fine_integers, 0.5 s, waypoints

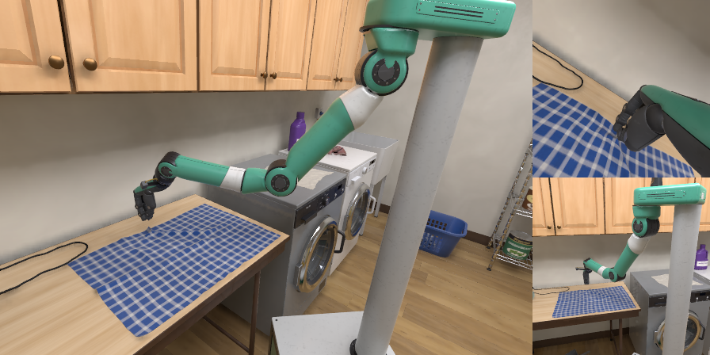R 777 -236 843, 2 0 -100, 72 -70 2, 0, tips 20 54 149, 32 63 154, 5 62 153. Camera 517 780 1393, -17 -92 -35, -99 15 8
77729,-23629,84307,28858,12177,297,0,1972,5419,14949,3221,6253,15380,519,6199,15316

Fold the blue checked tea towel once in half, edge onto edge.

77611,-27903,80360,30810,5466,152,4215,2089,2771,15323,3032,8788,15507,529,8861,15494
